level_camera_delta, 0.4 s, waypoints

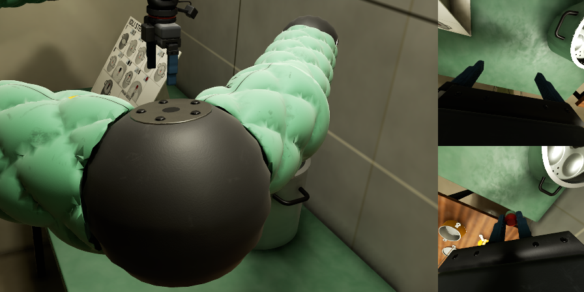R 149 417 748, 0 100 0, 39 0 92, 24. L -107 412 1156, 1 100 0, 48 0 -88, 110. Base. Camera 1485, 3 46 89, 100 -7 0

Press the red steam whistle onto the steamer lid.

R500500500500500500477 L414500563500500501500 B500500500
